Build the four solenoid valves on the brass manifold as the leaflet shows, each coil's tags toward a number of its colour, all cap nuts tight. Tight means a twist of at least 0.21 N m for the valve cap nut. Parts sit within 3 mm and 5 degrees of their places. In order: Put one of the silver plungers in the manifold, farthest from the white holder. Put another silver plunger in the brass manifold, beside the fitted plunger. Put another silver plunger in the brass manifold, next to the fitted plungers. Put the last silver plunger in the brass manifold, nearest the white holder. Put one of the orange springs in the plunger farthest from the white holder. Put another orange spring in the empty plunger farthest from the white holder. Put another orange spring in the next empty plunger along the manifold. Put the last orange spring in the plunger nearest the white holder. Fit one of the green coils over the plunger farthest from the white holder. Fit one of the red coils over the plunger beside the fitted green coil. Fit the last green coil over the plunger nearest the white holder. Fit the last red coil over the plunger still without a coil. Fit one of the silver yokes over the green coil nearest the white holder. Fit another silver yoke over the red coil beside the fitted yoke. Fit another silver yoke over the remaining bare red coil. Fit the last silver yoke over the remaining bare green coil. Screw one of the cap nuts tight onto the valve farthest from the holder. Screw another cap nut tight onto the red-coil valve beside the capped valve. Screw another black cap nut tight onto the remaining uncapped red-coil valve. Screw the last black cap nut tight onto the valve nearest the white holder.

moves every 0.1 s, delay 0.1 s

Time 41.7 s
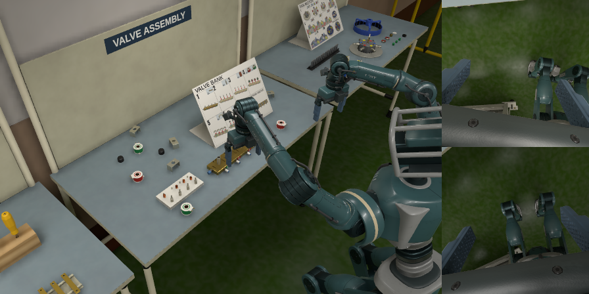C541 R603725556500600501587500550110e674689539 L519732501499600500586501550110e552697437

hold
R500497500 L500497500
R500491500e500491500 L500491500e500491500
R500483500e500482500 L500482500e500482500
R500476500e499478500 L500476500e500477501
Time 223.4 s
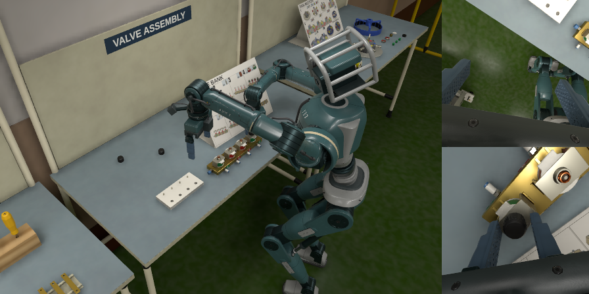C541 R535790607500600500405500467038e573742672 L481715498499600500539501592110e547680466

R500500500500440500500
R500500500499440500500e500496500
R500500501499440500500
R500500501499441500500
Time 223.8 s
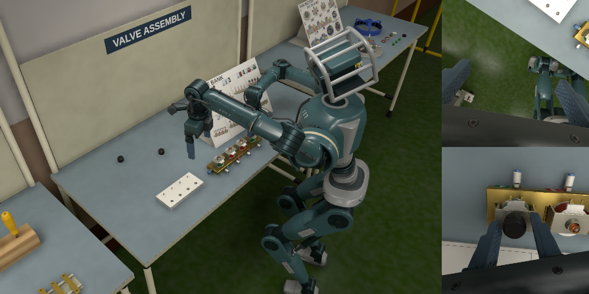C541 R535790607500600500467500405038e573741671 L481715498499600500539501592110e547680466

R500500500500440500500
R500500500500440500500
R500500500499444500500e500496500
R500500500499465500500
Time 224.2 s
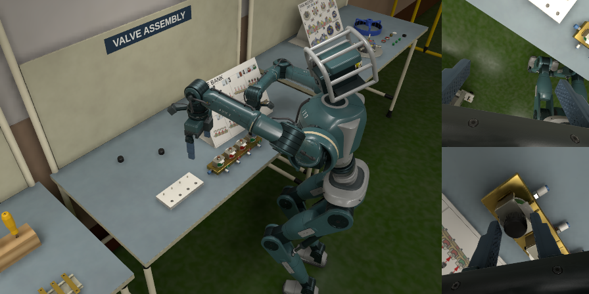C541 R535790608500600500562500422038e573740672 L481715498499600500539501592110e547680466

R500500500500488500500
hold
hold
R500500500500525500483
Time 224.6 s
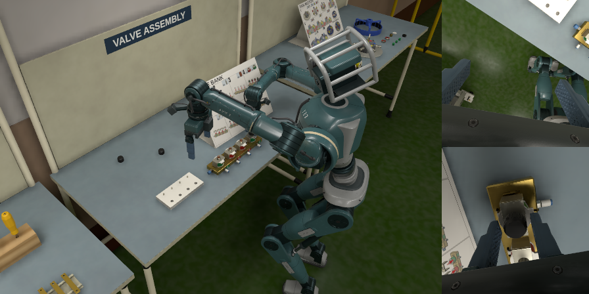C541 R535790608500600500577500436038e573740672 L481715498499600500539501592110e547680466

R500500500500550500500
R500500500501560500500
R500500500501560500500
R500500500500560500500
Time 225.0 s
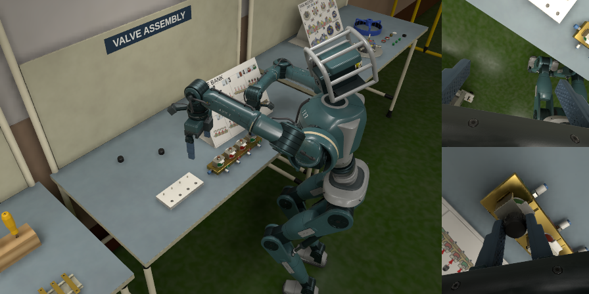C541 R535790608500600500528500404027e573741672 L481715498499600500539501592110e547680466

R500500500500560500500e501500501
R500500500501560500500
R500500500501560500500
R500500499501560500500
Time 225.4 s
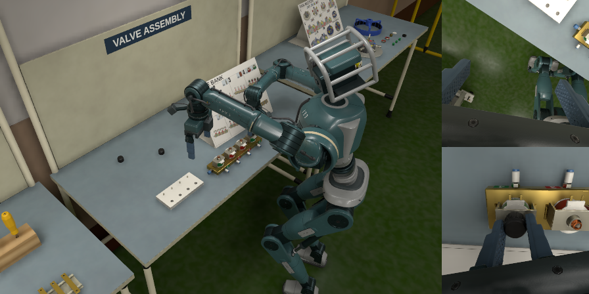C541 R535790608500600500434500425027e573742672 L481715498499600500539501592110e547680466

R500500499501560500500
R500500499501560500500
R500500499500560500500e500501500
R500500499500560500500
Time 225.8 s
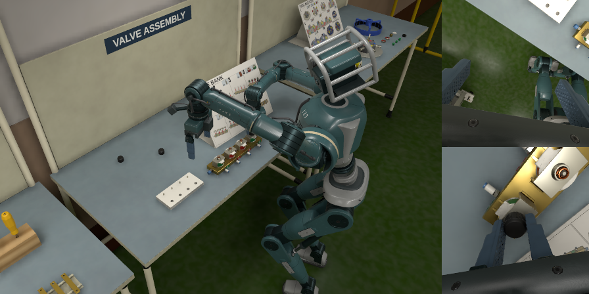C541 R535790608500600500400500494027e573743672 L481715498499600500539501592110e547680466

R500500499500559500500
R499500499500560500500
R499500499500560500500e500501500
R499500499500560500500
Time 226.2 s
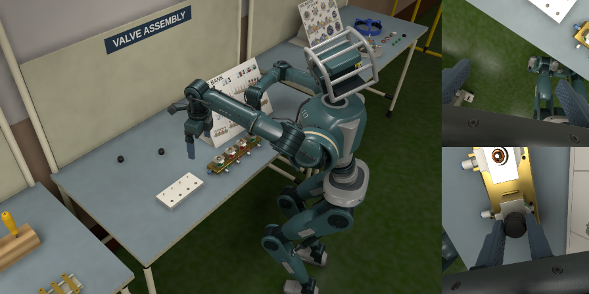C541 R535790608500600500442500582027e573744671 L481715498499600500539501592110e547680466

R499500499500560500500
R499500500501559500500
R499500500501559500500
R499500500501560500500e500502500
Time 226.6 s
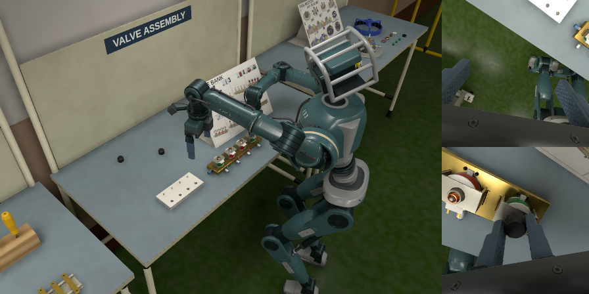C541 R535790608500600500516500599027e573745671 L481715498499600499539501592110e547680466

R499500500501560501500
R499500500501560501500
R499500500501560500500
R499500500500560500500e500501500
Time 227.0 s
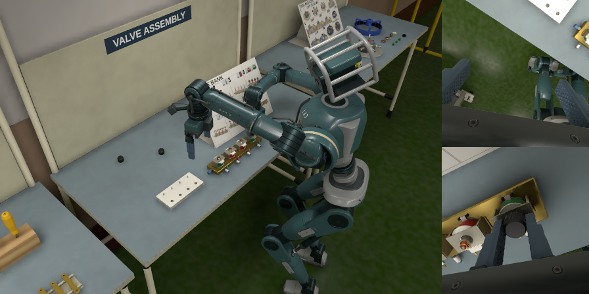C541 R535790608500600500592500539027e573747671 L481715498499600500539501592110e547680466

R499500500500552500511
R500500500500511500500
R500501500500465500500
R500501500500444500500
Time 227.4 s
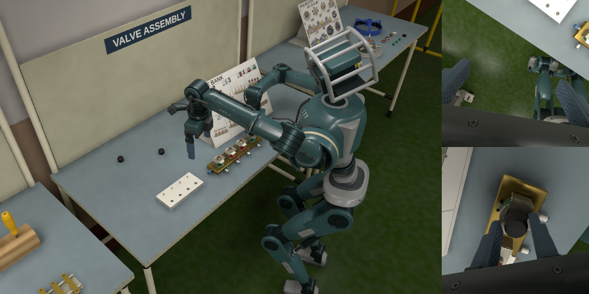C541 R535790607500600500600500500038e573747671 L481715498499600500539501592110e547680466

R500500500500440500500
R500500500500440500500e500495501
R500500500500440500500
R500500500500440500500
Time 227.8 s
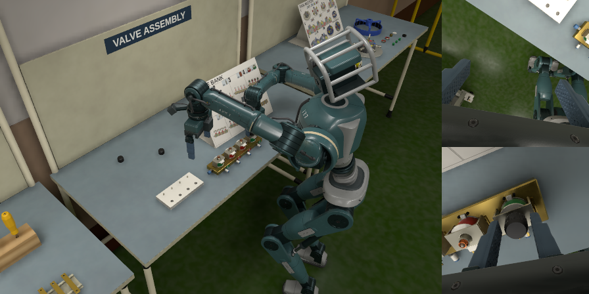C541 R535790608500600500563500578038e573746671 L481715498499600500539501592110e547680466

R501500500500441500500
R500500500500441499500e500493502
R500500500500440499500
R500499500499440500500
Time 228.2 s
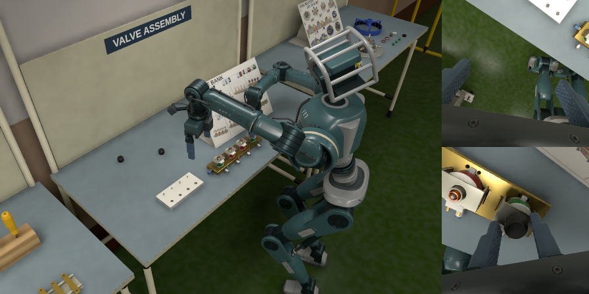C541 R535790608500600500490500599038e573744671 L481715498499600500539501592110e547680466

R500500500499440500500
R500500500500440500500
R500500500500440500500
R500500500500441500500e501495502
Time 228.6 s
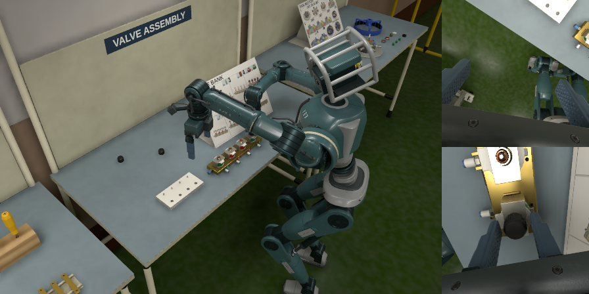C541 R535790608500600500415500553038e573744671 L481715498499600500539501592110e547680466

R500500500500440500500
R500500500500440500500
R500500500500440500500
R500500500499440500500
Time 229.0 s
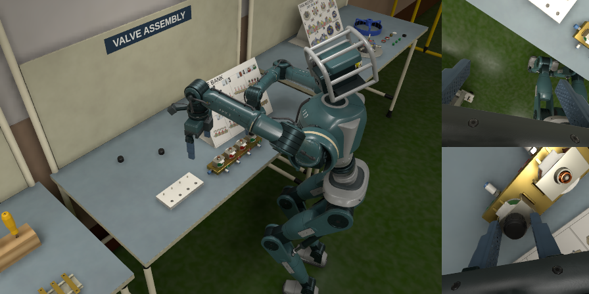C541 R535790607500600500410500456038e573742671 L481715498499600500539501592110e547680466

R500500500499441500500
R500500501500440500500e501495502
R500500501500440500500
R500500500500440500500
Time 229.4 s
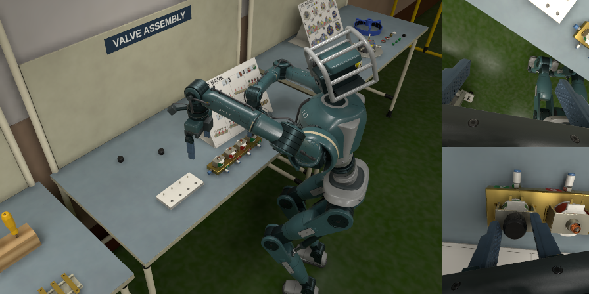C541 R535790608500600500478500402038e573741672 L481715498499600500539501592110e547680466

R500500500500441500500
R500500500499440500500
R500500500499444500500e501497501
R500500500500466500500
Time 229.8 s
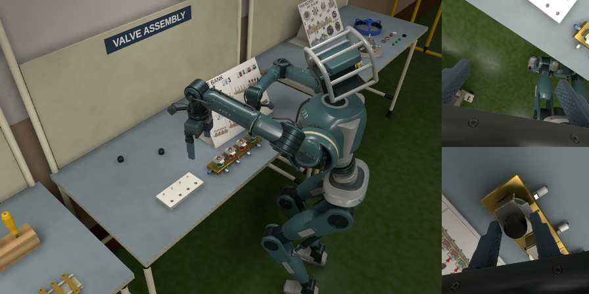C541 R535790608500600500562500422038e573741672 L481715498499600500539501592110e547680466

R500500500500488500500
hold
R500500500500500500500
R500500500500504500484
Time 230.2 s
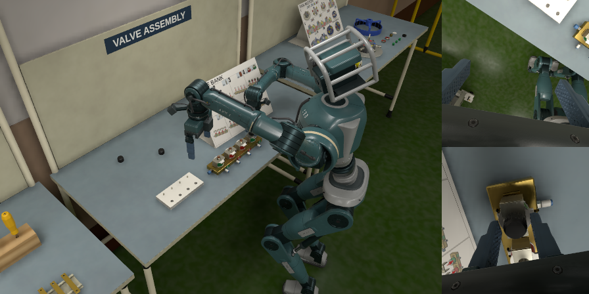C541 R535790608500600500577500436038e573740672 L481715498499600500539501592110e547680466

R500500500500525500500
R500500500500548500500
R500500500501558500500
R500500500501559500500
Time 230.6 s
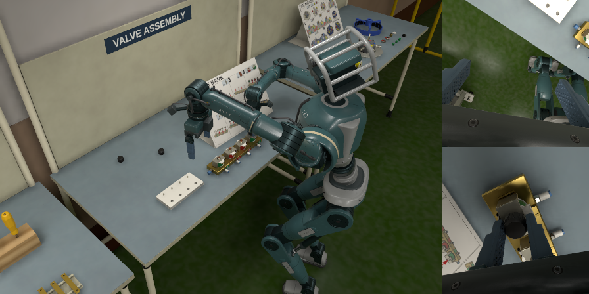C541 R535790608500600500539500408027e573741672 L481715498499600500539501592110e547680466

R500500500500560500494e500499500
R500500500500560500500
R500500500501560500500
R500500500501560500500
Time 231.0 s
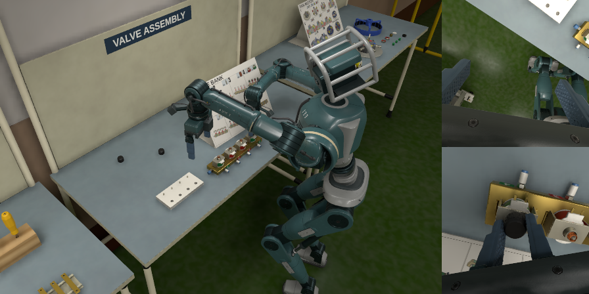C541 R535790608500600500452500412027e573742672 L481715498499600500539501592110e547680466

R500500500501559500500
R500500500500560500500
R500500499500560500500e499499499
R500500499501560500500
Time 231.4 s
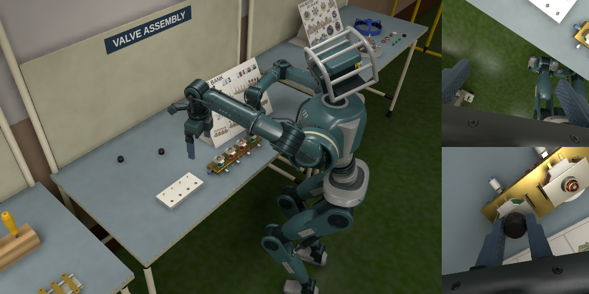C541 R535790608500600500404500472027e573743672 L481715498499600500539501592110e547680466

R500500499500560500500
R500500499500560500500
R500500499500560500500
R499500499500560500500
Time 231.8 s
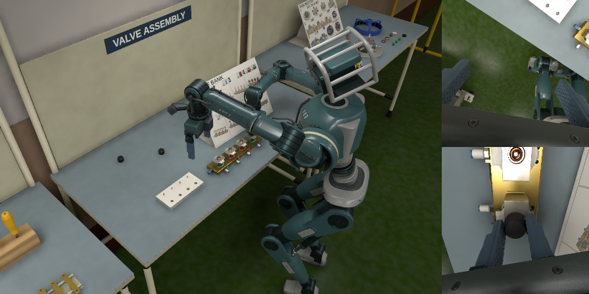C541 R535790608500600500425500566027e573744671 L481715498499600500539501592110e547680466

R499500500500560500500
R499500500500560500500
R499500500500560500500e501500501
R499500500501560500500
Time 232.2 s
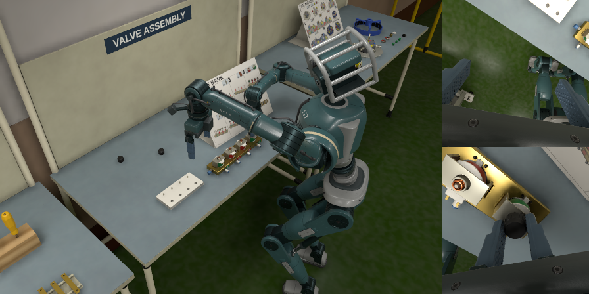C541 R535790608500600500505500600027e573745671 L481715498499600500539501592110e547680466

R499500500501560500500
R499500500501560501500
R499500500501560501500
R499500500501560500500
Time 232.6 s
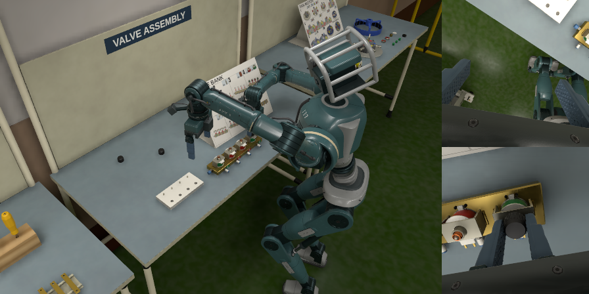C541 R535790608500600500581500558027e573747671 L481715498499600500539501592110e547680466

R499500500500560500500
R500500500500552500511e500502499
R500500500500510500500
R500500500500465500500
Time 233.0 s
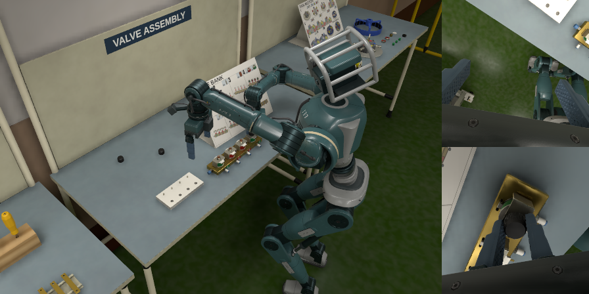C541 R535790608500600500599500486034e573748671 L481715498499600500539501592110e547680466

R500500500500444500500
R500500500500440500500e499495500
R500500500500440500500
R500500500500440500500
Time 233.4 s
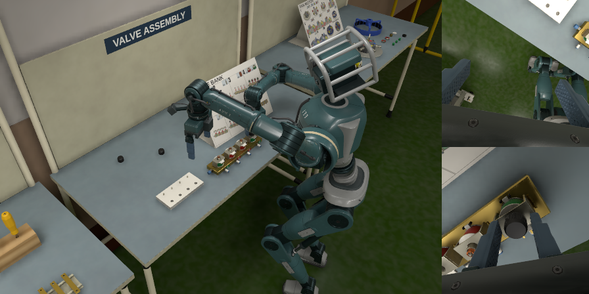C541 R535790608500600500579500562038e573746671 L481715498499600500539501592110e547680466

R500500500499440500500e501495502
R500500500499440500500
R500500500500440500500
R500500500500441500500
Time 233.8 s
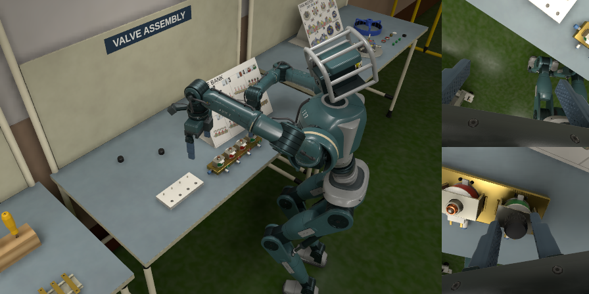C541 R535790608500600500500500600038e573745671 L481715498499600500539501592110e547680466

R500500500500440500500
R500500500500440500500e500495501
R500500500500440500500
R500500500500440500500
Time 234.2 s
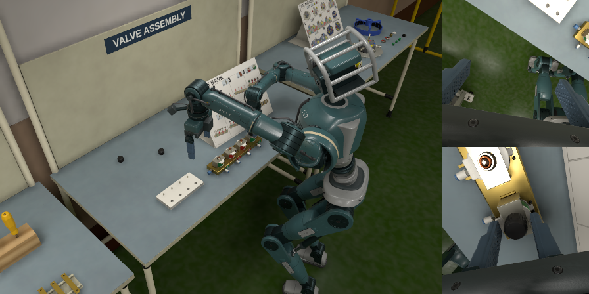C541 R535790607500600500422500562038e573743671 L481715498499600500539501592110e547680466

R500500500500441500500
R500500500500440500500e499496499
R500500500500440500500
R500500500500441500500
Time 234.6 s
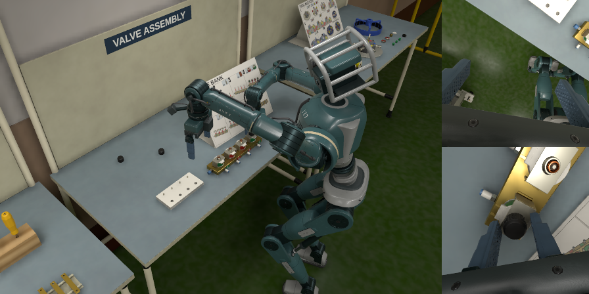C541 R535790607500600500402500478038e573742671 L481715498499600500539501592110e547680466

R500500500499440500500
R500500500499440500500e500496500
R500500501500440500500
R500500501500440500500
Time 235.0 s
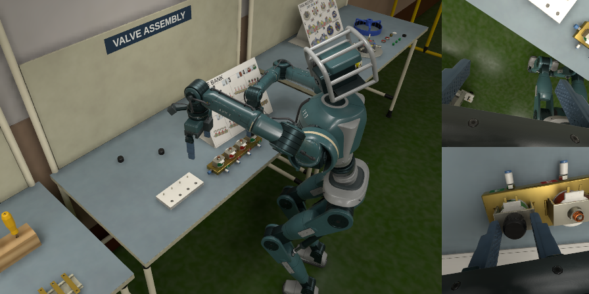C541 R535790607500600500456500410038e573741672 L481715498499600500539501592110e547680466

R500500500500440500500
R500500500500440500500
R500500500500440500500e499496499
R500500500499445500500
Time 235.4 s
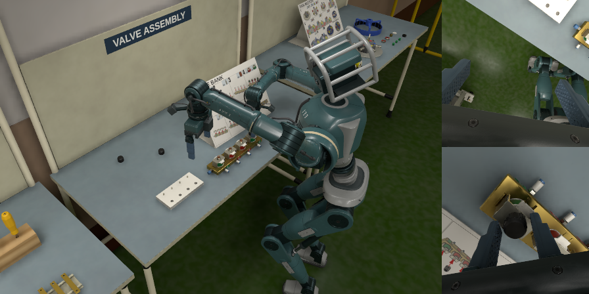C541 R535790608500600500544500410038e573741672 L481715498499600500539501592110e547680466

R500500500499465500500
hold
R500500500500498500500
hold
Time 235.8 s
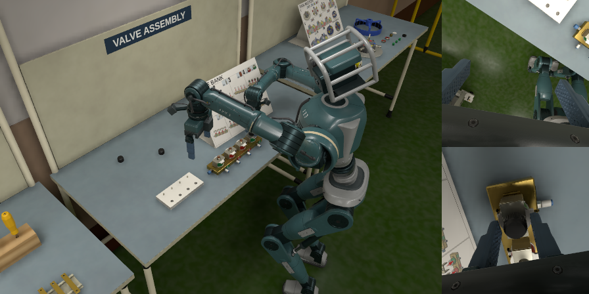C541 R535790608500600500577500436038e573740672 L481715498499600500539501592110e547680466

hold
R500500500500525500483
R500500500501550500500
R500500500501560500500
R500501500500560500500e500499500
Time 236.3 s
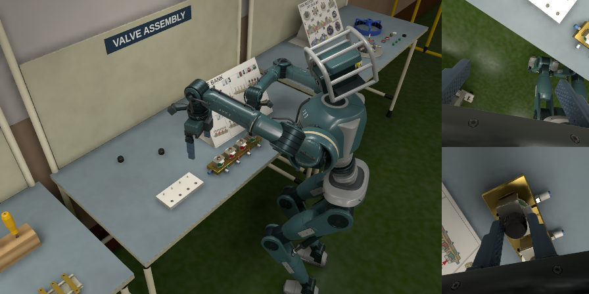C541 R535790608500600500539500408028e573741672 L481715498499600500539501592110e547680466

R500501500500560500500
R500501500500560500500
R500501500501560500500
R500501500501560500500
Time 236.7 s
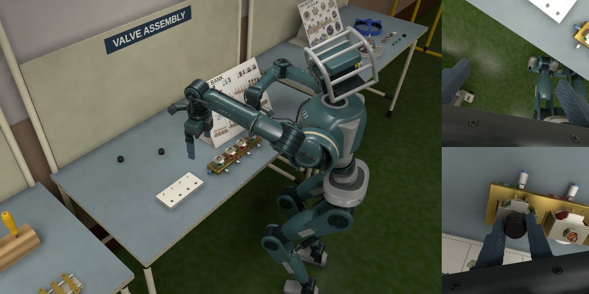C541 R535790608500600500452500412027e573742672 L481715498499600500539501592110e547680466

R500501500501559500500
R500501500500559500500
R500501500500560500500e501500501
R500501500500560500500
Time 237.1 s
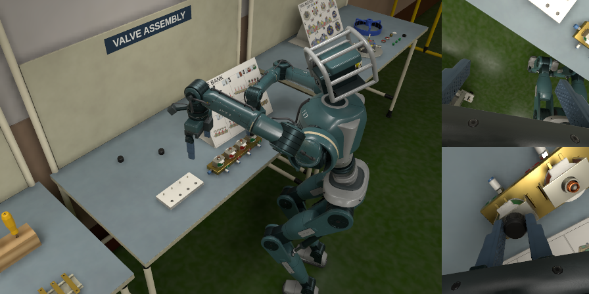C541 R535790608500600500404500471027e573743672 L481715498499600500539501592110e547680466

R500501500501560500500
R500501500501560500500
R500501500500560500500
R500501500500560500500
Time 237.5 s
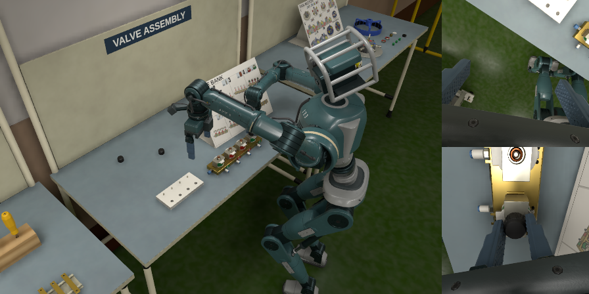C541 R535790608500600500425500566027e573744671 L481715498499600500539501592110e547680466

R500501500500560500500e499502498
R499501500500560500500
R499501500501560500500
R499501500501560500500
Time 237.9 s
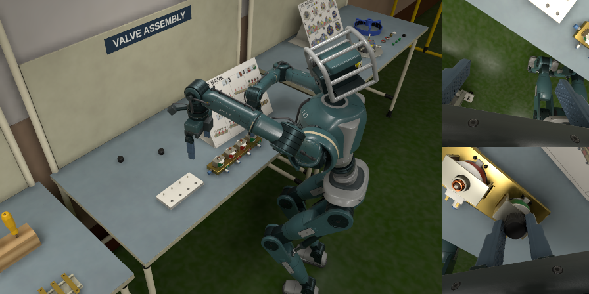C541 R535790608500600500505500600027e573745671 L481715498499600500539501592110e547680466

R500501500500560500500e501501501
R500501500500560500500
R500501500501560500500
R499501500501560500500
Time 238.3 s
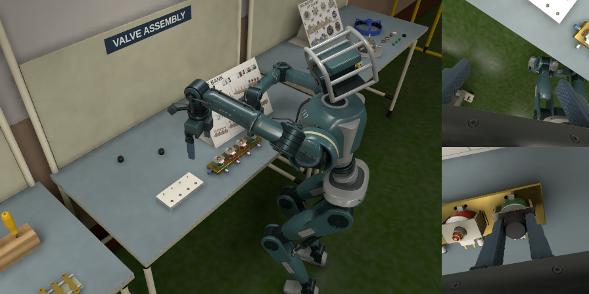C541 R535790608500600500582500558027e573746671 L481715498499600500539501592110e547680466

R499501500500559500500
R500501500500552500511
R500501500500510500500
R500500500500465500500
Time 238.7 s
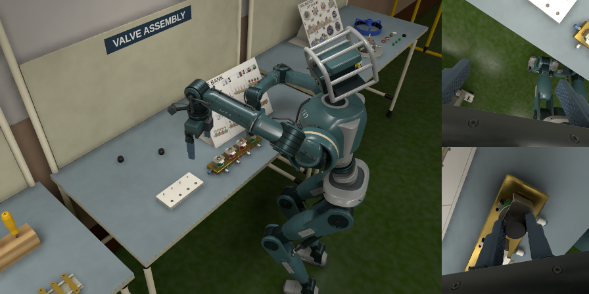C541 R535791608500600500599500488029e573748671 L481715498499600500539501592110e547680466

R499499500500444500500e500493502
R500500499500440500500
R500500500499440500500
R500500500499440500500
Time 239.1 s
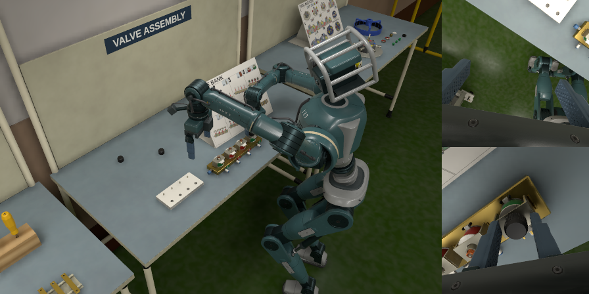C541 R535791608500600500585500553038e573746671 L481715498499600500539501592110e547680466

R500500500500440500500
R500500500500441500500e499494500
R500500500500440500500
R500500500500440500500
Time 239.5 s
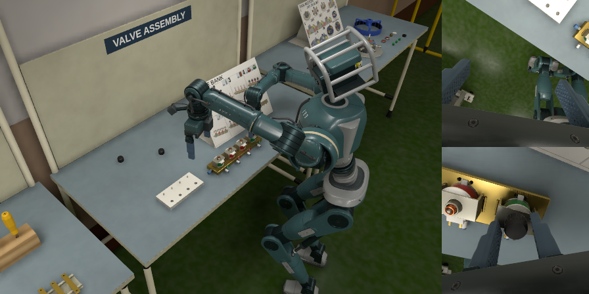C541 R535791608500600500500500600038e573745671 L481715498499600500539501592110e547680466

R500500500500440500500
R500500500500440500500
R500500500500441500500e500494501
R500500500499440499500
